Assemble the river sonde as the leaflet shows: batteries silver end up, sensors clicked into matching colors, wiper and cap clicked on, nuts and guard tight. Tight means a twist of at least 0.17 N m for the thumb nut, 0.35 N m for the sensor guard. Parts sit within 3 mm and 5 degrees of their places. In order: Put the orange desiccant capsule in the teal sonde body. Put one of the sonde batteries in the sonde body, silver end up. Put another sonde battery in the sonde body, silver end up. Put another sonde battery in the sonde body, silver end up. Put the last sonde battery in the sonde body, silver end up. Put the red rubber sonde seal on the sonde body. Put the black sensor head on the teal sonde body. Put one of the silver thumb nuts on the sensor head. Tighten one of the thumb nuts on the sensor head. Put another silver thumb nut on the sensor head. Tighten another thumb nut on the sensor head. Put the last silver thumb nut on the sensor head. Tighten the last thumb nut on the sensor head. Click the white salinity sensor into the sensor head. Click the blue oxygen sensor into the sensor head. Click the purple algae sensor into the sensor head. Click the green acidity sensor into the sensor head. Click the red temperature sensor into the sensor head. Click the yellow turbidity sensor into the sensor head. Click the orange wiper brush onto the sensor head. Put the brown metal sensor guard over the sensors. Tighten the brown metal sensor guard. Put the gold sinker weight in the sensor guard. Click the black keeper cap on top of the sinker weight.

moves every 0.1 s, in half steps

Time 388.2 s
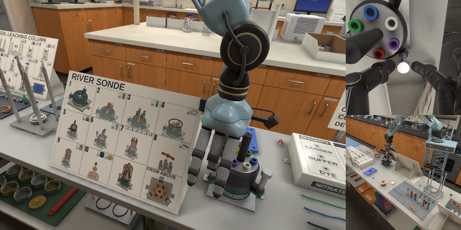C530 R536583350500600500455500411028t500473676i530596676m500525678r470595676e458428362

R500500500500492500500i500516491m500501500r500519489
R500500500500456500500i500516490r500520488
R500500500500422500500i500515490r500518488
R501498498500404500500i500513490r500511492e523476460
R500498500500400500500i500510492r500507494e524476458
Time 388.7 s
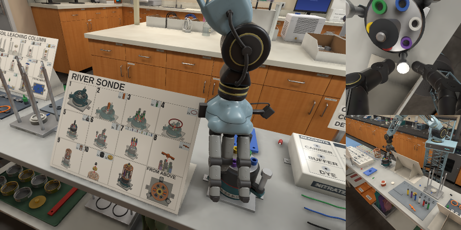C530 R536583350500600499510499400030t500473676i530620661m500526678r470621660e461425356

R500500500502398501500e526478454
R500500500502398501500i500505496e526478452
R498498499500430500500i500503497r500502499e519486465
R499498502500470500500e507492483
Re502500496
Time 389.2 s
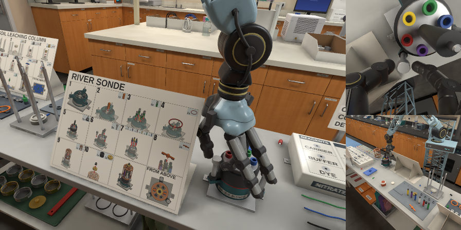C530 R536583350500600500565500424030t500473676i530625657m500526678r470624658e466421347

R500500500
Rr500502498
hold
Rt500503500m500497500r500502498
Rt500505500m500494500
Rt500505500m500495500
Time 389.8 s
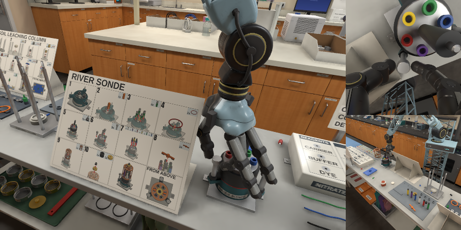C530 R536583350500600500564500423025t500475676i530625657m500523678r470623659e466421347

Rt500505500m500495500
Rt500502499m500497499r500502498
Rt500506497i500496504m500489496r500500499
Rt500511496i500493506m500482493r500496503
Rt500513495i500493506m500479492r500493505
R500500500500512500500t500513495i500492506r500494505
